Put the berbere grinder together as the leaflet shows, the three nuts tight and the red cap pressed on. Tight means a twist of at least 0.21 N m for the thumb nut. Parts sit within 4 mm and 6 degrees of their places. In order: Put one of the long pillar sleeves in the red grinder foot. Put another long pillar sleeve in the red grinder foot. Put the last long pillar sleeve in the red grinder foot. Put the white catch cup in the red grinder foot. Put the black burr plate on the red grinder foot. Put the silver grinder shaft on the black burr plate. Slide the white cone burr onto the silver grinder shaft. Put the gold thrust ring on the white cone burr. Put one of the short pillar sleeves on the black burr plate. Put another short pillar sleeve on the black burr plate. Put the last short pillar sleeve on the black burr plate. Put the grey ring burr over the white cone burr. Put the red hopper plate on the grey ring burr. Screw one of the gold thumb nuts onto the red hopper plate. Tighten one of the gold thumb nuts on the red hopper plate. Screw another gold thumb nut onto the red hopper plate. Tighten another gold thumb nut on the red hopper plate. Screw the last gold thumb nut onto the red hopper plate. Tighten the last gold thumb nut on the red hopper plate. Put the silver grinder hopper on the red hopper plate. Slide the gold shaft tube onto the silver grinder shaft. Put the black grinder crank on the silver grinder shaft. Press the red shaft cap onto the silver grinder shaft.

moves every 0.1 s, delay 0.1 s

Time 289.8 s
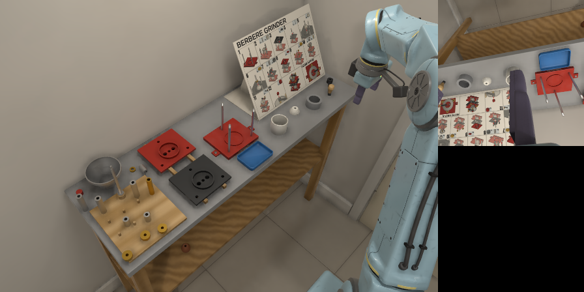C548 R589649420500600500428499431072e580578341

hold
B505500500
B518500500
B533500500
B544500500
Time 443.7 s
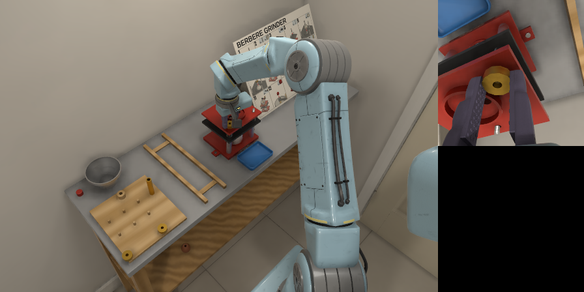C548 R506694442500600499409499458024e546598386

R499501506500554500500e486501499
R501501506500554500500
R502501506500554500500
R503501505500555500500
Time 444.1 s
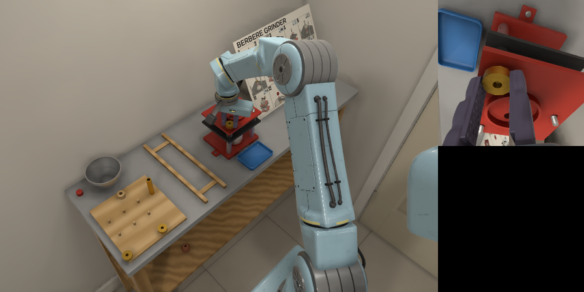C548 R506694445500600499407500538024e539598385

R504501504500556500500
R505501503499554500500
R505501502499554500500e489500497
R506501501500555500500e489500496
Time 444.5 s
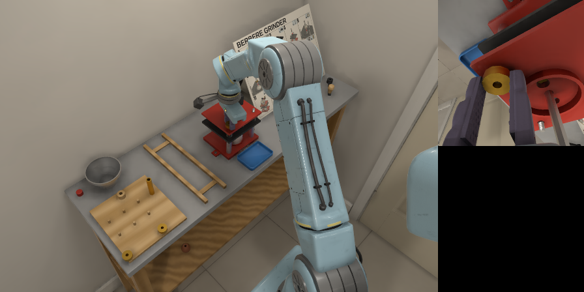C548 R508694447500600499466501594024e532598383

R506501499500556500500e486499494
R506501498500554500500e485499494
R505501497500554500500e485499494
R505501496499554500500
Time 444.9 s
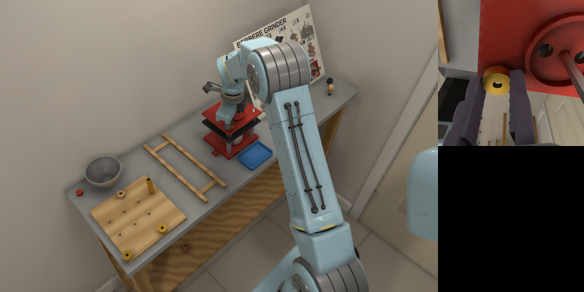C548 R510694446500600500548500588024e527597380

R504501495499554500500
R503501494500554500500
R502501495499547499500
R501501496499536499500e481504494
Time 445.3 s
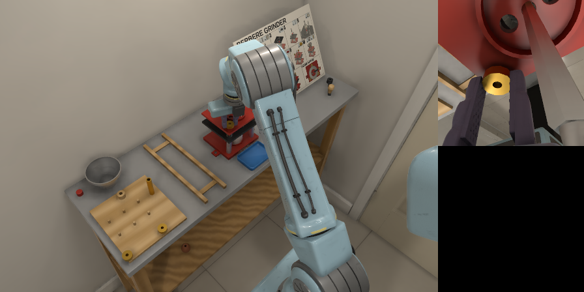C548 R512694444500600499598500518024e517598376

R500501497500520500500e486503495
hold
hold
hold
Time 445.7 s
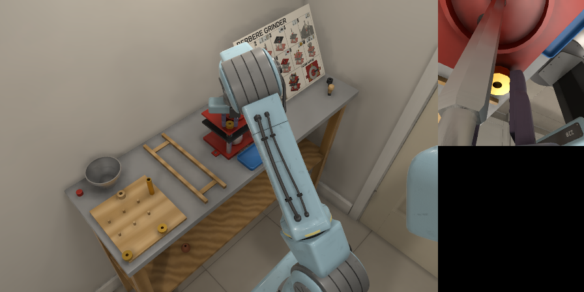C548 R512694444500600500600500500024e514598375

R500501499500500500515
R500501499500500500510
hold
hold
R500500502500491500500
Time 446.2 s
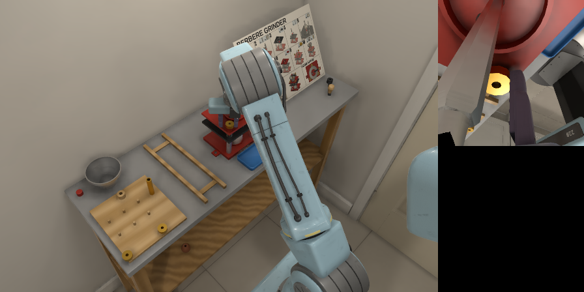C548 R512694444500600500600500500035e514598375

R502498504500477500500
R502498506500463500500
R499499507500452500500
R496499507500445500500
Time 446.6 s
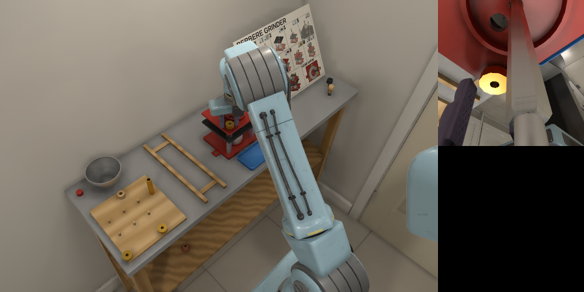C548 R512694445500600499595500532035e517598376

R495499506500443500500
R494500505500443500500e519500509
R493500503500443500500
R493500501500444500500
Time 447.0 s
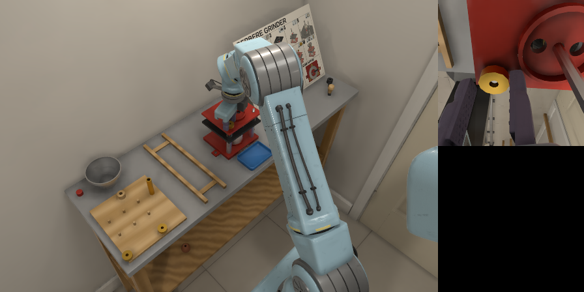C548 R510693447500600500538500592035e525598380

R491500500500444500500
R492500498500443500500
R493500496500443500500
R494500495500444500500e516500504
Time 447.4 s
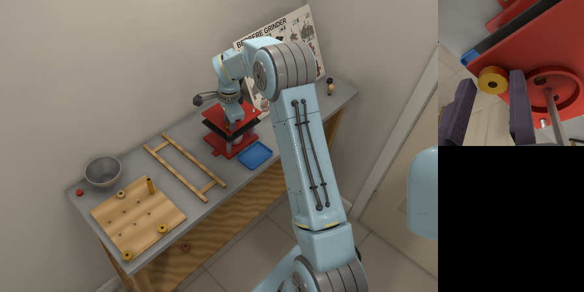C548 R507694447500600500454500589035e531598383

R495500494500443500500e517500504
R498501494500448500500e515500503
R500502494500458500500e513500503
R501503496500471500465
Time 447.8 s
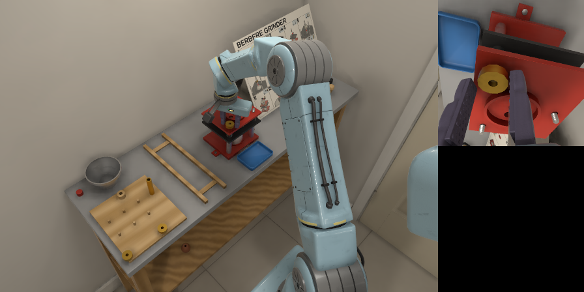C548 R505694445500600500403500525035e537598384

R501502498500487500500
hold
R500500500500500500500
hold
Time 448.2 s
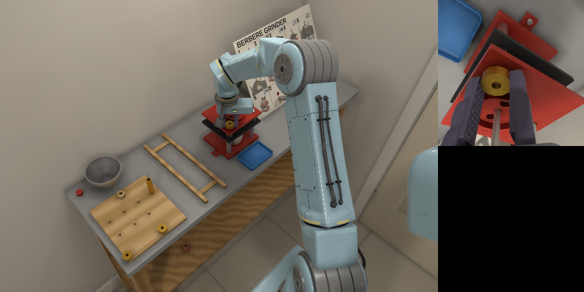C548 R506694444500600500400500499025e540598385

hold
R499500501500508500500
R500500503500523500500
R501500504500538500500
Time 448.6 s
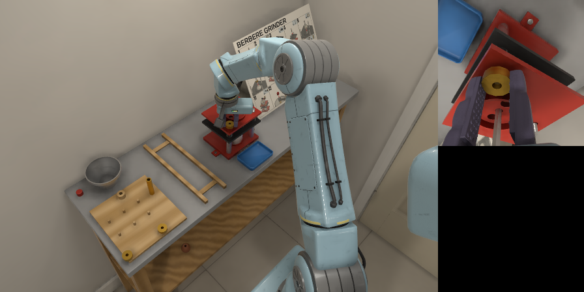C548 R506694444500600500400500504024e539598385

R502500505500548500500
R503500505500555500500
R504500505500557500500
R505500503500557500500e488501497
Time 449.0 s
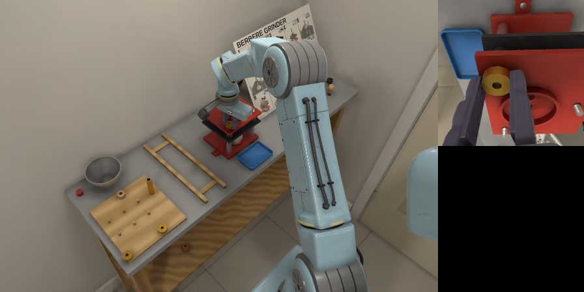C548 R507694446500600500426500567024e533598383

R505500502500556500500
R506500501500557500500
R506500500500557500500
R505500499500557500500
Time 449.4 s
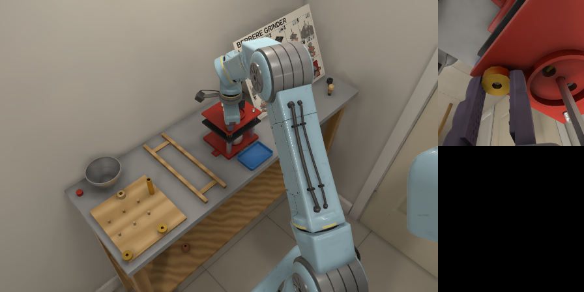C548 R509694447500600500503500600024e527598381

R505500498500556500500
R504500496500557500500e486500493
R503500496500558500500e485500493
R502500496500552500500
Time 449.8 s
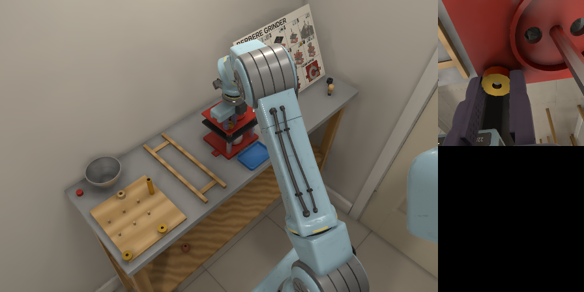C548 R511694446500600500578500562024e520598378

R501500496500544500500e479503492
R500500498500529500500e481505493
R500500499500512500500
hold
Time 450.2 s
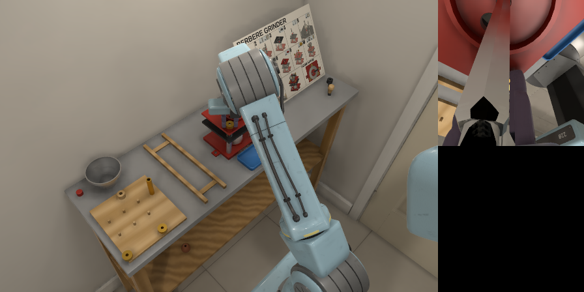C548 R512694444500600499600500503024e512599375

R500500501500500500500
hold
R500500501500500500515
R500500501500500500510
hold
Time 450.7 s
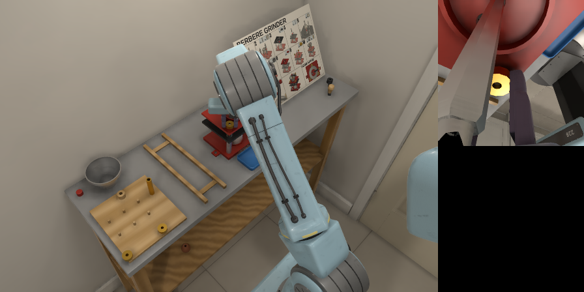C548 R512694444500600499600500500025e512599375

hold
R501499501500491500500
R502498503500477500500
R501497505500463500500
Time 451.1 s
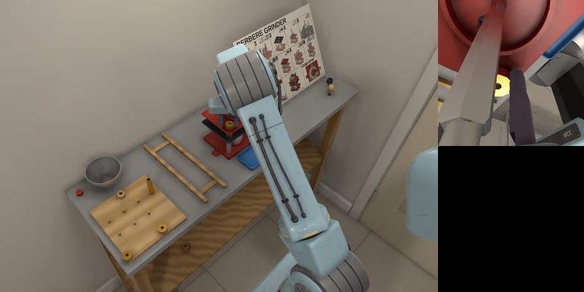C548 R512694444500600499600500505035e512599375

R499498506500452500500
R497500507500445500500
R495500506500443500500
R494500505500443500500
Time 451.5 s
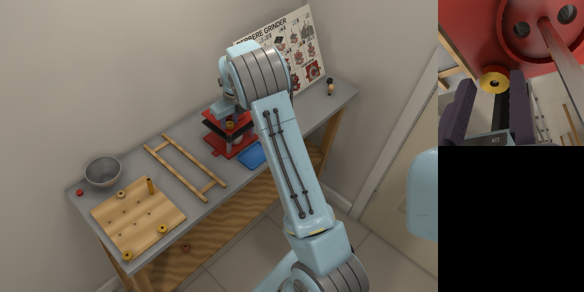C548 R512693446500600500574500568035e519598378

R493500503500443500500
R492500501500444500500e518500508
R492500499500444500500
R493500498500443500500
